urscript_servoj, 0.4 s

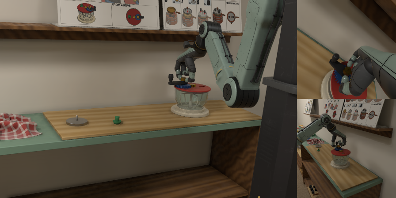R joints 11 9 118 6 -90 -9, 592 -55 971, 0 0 -100, 100 0 0, 19, tips 22 30 129, 23 83 131, 8 52 89, -13 48 79. Torso joints 711. Camera -775 794 1303, 86 -43 -25, -43 -90 7
servoj([0.1880, 0.1529, 2.0530, 0.1116, -1.5718, -0.1568])
rq_move(213)
set_thumb([0.022, 0.030, 0.129])
set_index([0.023, 0.083, 0.131])
set_middle([0.008, 0.052, 0.089])
set_ring([-0.013, 0.048, 0.079])
set_torso([0.711])

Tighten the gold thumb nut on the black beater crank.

servoj([0.3178, 0.2558, 1.9090, 0.5014, -1.7119, -0.7248])
rq_move(231)
set_thumb([0.023, 0.035, 0.129])
set_index([0.023, 0.077, 0.131])
